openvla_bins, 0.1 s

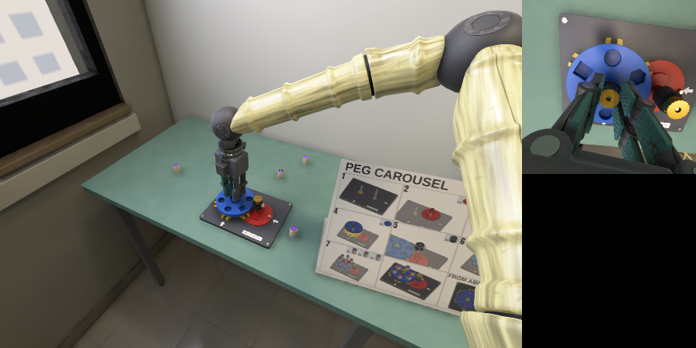R -81 51 759, 0 76 65, 80 39 -46, 23. Base. Head -3 41. Camera 612, 0 -76 -65

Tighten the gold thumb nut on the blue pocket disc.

128 128 128 128 159 154 38 128 128 128 128 128
